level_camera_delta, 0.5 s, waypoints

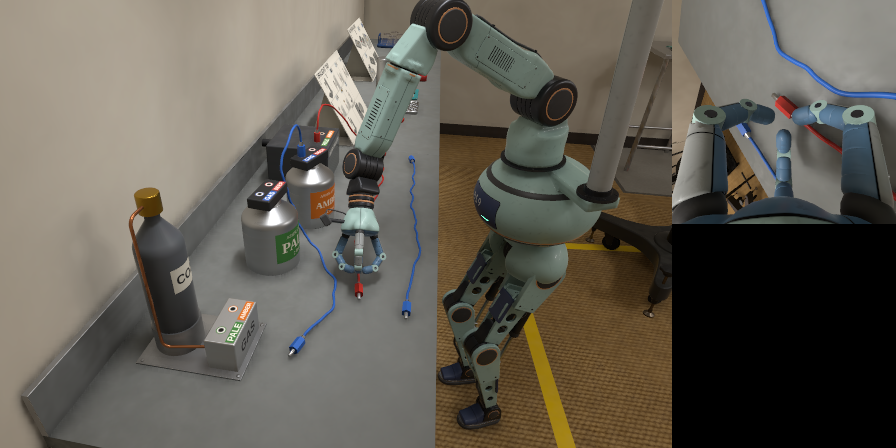R 54 655 835, -5 76 -65, 6 65 76, 22, tips 0 -20 131, 16 9 131, -17 9 131. Base. Camera 1516, 0 53 85, 100 -1 0

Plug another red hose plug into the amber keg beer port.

R501499511499500500502t500499501i501501502m499501502
